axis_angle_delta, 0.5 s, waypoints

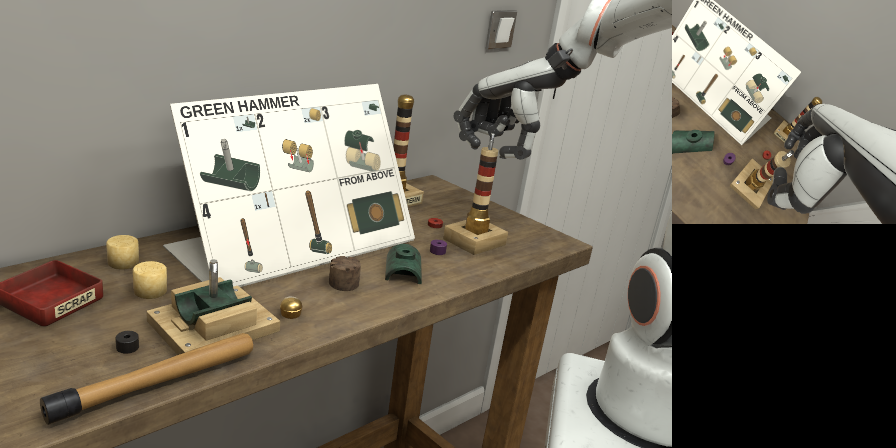R 369 -383 176, 7 5 -100, 93 -37 5, 23, tips 24 35 154, 24 98 157, 9 62 106, -14 57 93, -30 55 84. Base. Camera 242 878 561, 28 -87 -41, -94 -34 7

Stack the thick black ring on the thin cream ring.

position: -0.1 -0.1 7.9; rotation: 0.31 0.46 0.84 0.5; thumb: 0.0 0.0 0.0; index: 0.0 0.0 0.0; middle: 0.0 0.0 0.0; ring: 0.0 0.0 0.0; little: 0.0 0.0 0.0
base: 0.0 0.0 0.0
